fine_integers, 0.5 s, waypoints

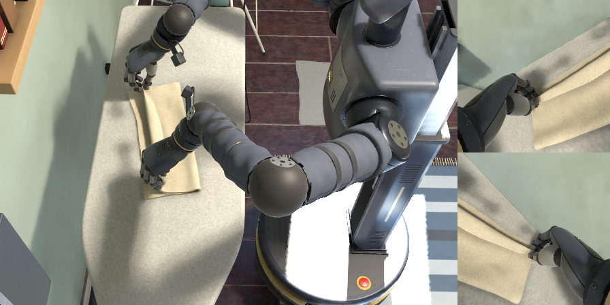R 591 -80 924, -1 -1 -100, 97 23 -1, 1, tips 15 48 124, 21 64 126, 4 64 125, -13 58 121, -28 60 109. L 524 185 923, -1 0 -100, -97 -23 1, 1, tips 16 -47 123, 21 -64 125, 4 -62 125, -13 -59 121, -27 -61 109. Camera 362 862 2011, 1 -56 -83, -100 -2 0
59051,-7990,92352,19544,24589,-153,129,1531,4752,12408,2065,6408,12555,399,6355,12497,-1262,5820,12122,-2804,5951,10939,52351,18546,92273,24578,-19501,-137,93,1586,-4708,12282,2102,-6427,12452,376,-6174,12504,-1266,-5889,12121,-2733,-6081,10939

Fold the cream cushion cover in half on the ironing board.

59806,-7670,91083,19536,24544,-43,0,1533,5398,12180,2039,5746,12376,410,6183,12435,-1260,5823,12119,-2796,5957,10938,53521,18933,91099,24590,-19535,-55,0,1687,-5701,11854,2071,-5899,12315,402,-5781,12373,-1264,-5892,12119,-2726,-6086,10938
